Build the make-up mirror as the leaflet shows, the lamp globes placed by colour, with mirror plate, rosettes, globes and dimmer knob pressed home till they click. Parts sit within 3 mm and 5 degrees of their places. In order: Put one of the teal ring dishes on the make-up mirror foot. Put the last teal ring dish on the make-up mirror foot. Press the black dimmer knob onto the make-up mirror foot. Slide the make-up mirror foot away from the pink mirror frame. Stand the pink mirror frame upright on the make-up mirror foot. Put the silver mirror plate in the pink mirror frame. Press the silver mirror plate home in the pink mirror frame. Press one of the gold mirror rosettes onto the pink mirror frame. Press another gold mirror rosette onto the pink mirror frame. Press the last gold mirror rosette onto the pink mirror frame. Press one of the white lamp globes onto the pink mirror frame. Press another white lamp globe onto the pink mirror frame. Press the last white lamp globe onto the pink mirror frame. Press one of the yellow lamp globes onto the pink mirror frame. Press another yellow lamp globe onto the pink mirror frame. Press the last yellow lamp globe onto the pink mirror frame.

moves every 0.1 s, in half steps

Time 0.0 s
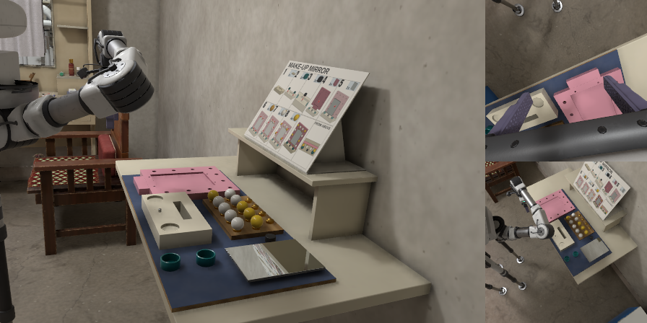C517 R405564551500600500481500598110e438525469

hold
B499500494
B497502480
B493503463
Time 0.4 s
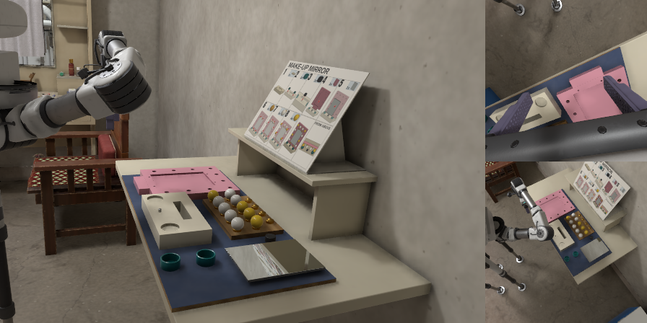C517 R407564548500600500485500599110e438524466

B491505449
B490505443
B490505445
B492503456
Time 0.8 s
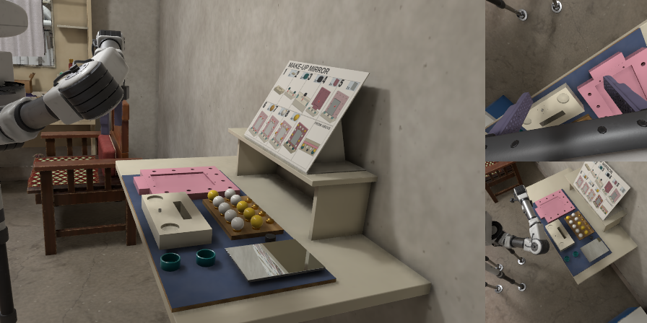C517 R411564531500600500501500600110e428525447

B495502472
hold
hold
hold
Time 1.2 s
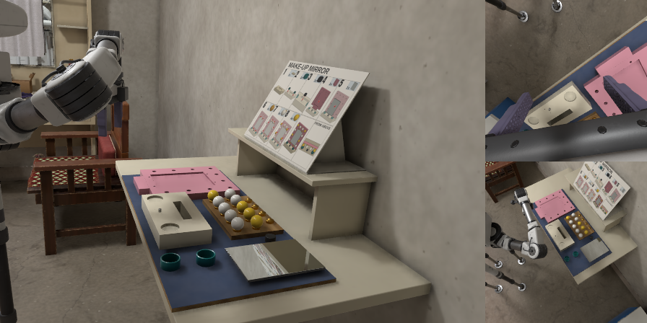C517 R411564528500600500504500600110e425525441

hold
hold
R504474495
R511448484
R528438461
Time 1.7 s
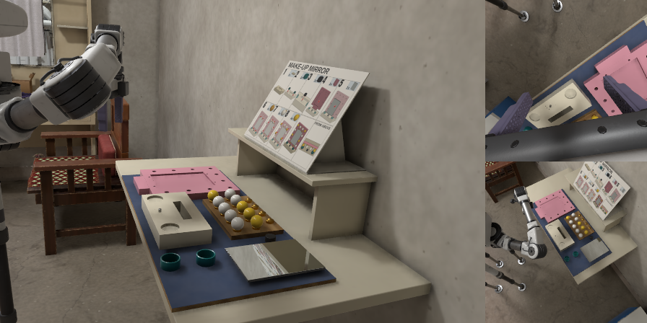C517 R412558527500600500504500600110e424523440

R546444435500500500460e468508451
R561468414500500500460e445508426
R566492405500498500460e422498416
R568518401e412496419
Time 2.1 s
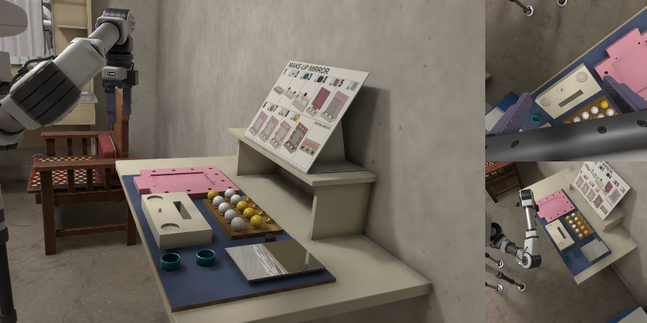C517 R424551510500600501503499600110e413525426

R568536404e420506430
R566554408497500500460e430512443
R565566414497500500473e445522454
R563572418499500498500e448518461
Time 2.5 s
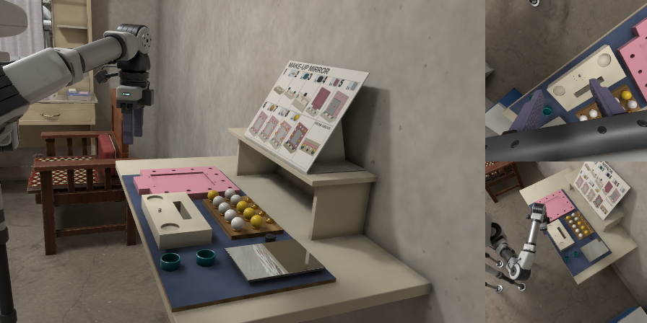C517 R437561490499600500503500600067e398527413

R560574420e458526467
R557576420e470542470
R556580421
R556584425
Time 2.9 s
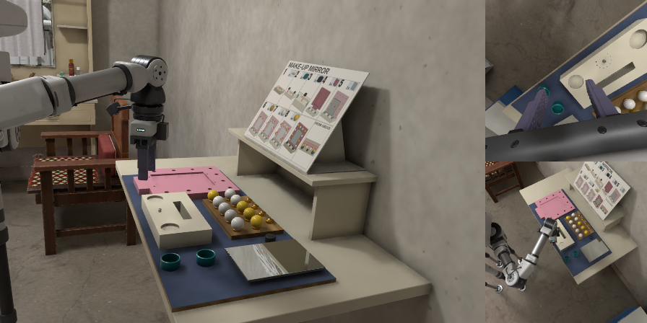C517 R449577473499600500503500600059e391536407

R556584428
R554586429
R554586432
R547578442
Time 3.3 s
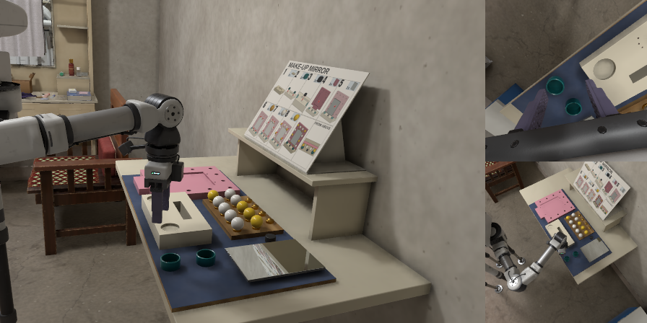C517 R461595458499600500503500600059e389547404

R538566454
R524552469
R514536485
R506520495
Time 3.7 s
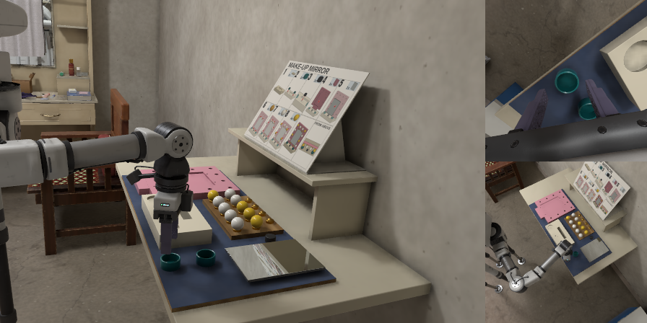C517 R466607450500600500503500600059e389553403

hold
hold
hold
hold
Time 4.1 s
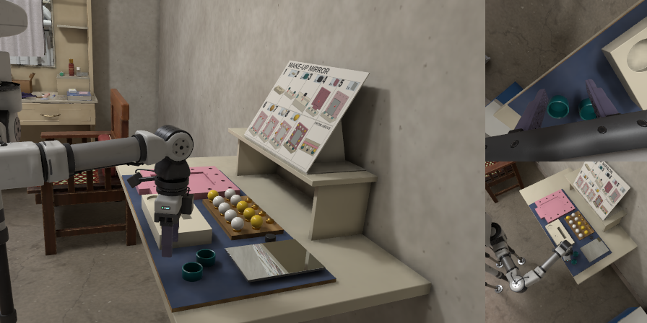C517 R467607450500600500503500600059e389553403

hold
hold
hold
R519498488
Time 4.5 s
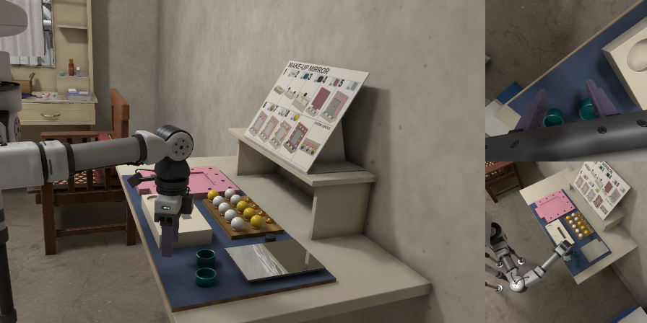C517 R467607450500600500503500600059e389553403

R541498474
R560500460
R571502454
R570500457
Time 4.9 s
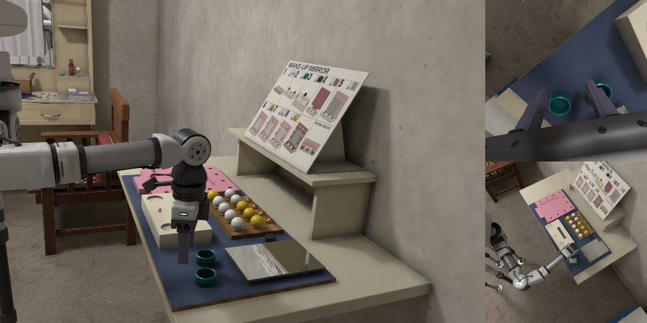C517 R478607443500600500503500600059e396553406

R564500462
R548500471
R533500480
R517500490
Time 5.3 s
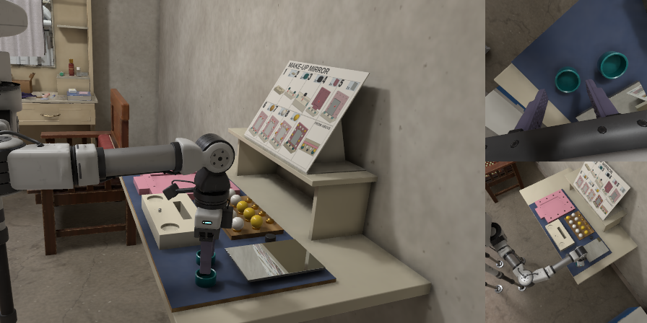C517 R488607437500600500503500600059e402553410

hold
hold
hold
R493520508
